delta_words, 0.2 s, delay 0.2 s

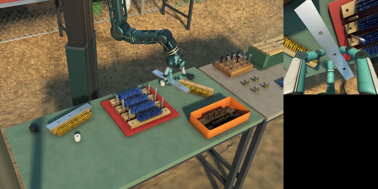R 200 911 1335, -3 100 -3, -95 -2 31, 38, tips 0 -24 150, 31 18 153, -20 12 150. Base. Camera 1044, 2 61 79, 100 -4 0

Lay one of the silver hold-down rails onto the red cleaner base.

R left 70 up 4 near 47 cw 9 tipleft 1 close 15t500505498i481489493m507496497
